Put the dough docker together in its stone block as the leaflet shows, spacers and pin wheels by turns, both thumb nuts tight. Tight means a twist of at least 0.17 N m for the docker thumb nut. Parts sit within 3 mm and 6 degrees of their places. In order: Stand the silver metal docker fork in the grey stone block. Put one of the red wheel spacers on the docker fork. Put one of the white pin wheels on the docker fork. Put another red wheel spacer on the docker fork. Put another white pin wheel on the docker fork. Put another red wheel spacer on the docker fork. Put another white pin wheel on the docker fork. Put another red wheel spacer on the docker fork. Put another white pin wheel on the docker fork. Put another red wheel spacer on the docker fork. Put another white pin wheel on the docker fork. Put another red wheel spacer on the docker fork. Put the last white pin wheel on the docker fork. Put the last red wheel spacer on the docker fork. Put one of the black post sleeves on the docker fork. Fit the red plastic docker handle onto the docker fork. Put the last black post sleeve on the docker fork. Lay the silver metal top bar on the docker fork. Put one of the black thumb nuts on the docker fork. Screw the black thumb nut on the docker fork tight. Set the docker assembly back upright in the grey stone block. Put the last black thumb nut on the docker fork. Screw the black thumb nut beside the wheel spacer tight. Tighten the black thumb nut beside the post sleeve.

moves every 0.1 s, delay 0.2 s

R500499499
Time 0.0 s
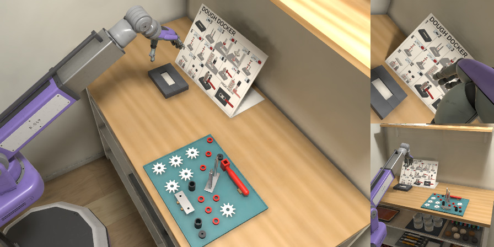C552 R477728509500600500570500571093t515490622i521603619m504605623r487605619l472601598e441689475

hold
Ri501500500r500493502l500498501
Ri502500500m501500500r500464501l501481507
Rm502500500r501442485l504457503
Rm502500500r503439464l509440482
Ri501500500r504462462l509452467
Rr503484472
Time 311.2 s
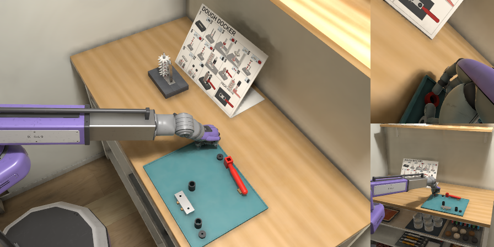C552 R517797453500600500586500551002t518531604i518563605m507533576r492529569l483531561e471743432

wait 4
R500497500
R500493500
R499490500
R498488501
R497485503
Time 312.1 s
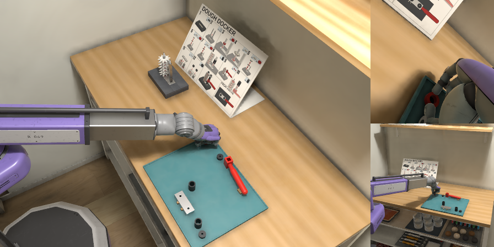C552 R518796453500600500586500551002t518531605i518563605m507533576r492529568l483531561e471742432

R496481505
R495479507
R493477509500500501500
R489479515
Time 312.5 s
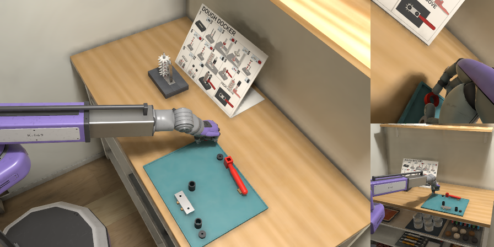C552 R517791454500600500586500551002t518531604i518563605m507533576r492529568l483531561e470737433

R485484521500500501500
R482486525
R482487527499500501500
R482487528
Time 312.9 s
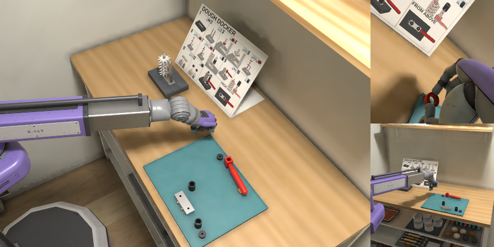C552 R513783460499600499586501551002t518531604i518563605m507533576r492529568l483531561e466730438

R482486528500500501500
R481486528500500501500
R481487527
R481488526500500501500
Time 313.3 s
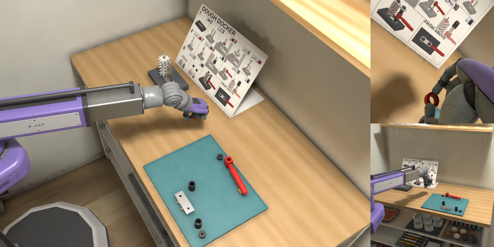C552 R505778471498600498586502550002t518531604i518563605m507533576r492529568l483531561e460725448

R482487527
R482487527500500501500
R481487527
R480488528500500501500
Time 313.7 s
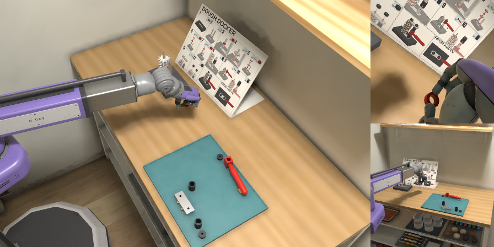C552 R497773482497600498586504550002t518531604i518563605m507533576r492529568l483531561e453721457

R481488528
R482488528500499501500
R482487528499499501500
R481486528
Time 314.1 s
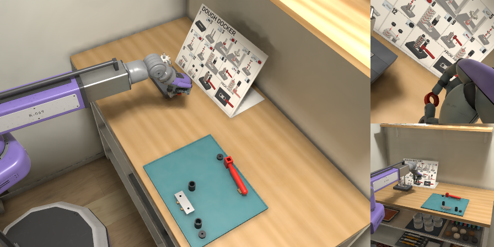C552 R490768494496600497586505550002t518531604i518563605m507533576r492529568l483531561e447717467

R481486527500500501500
R481487527500500502500
R481488526
R482488526500500501500
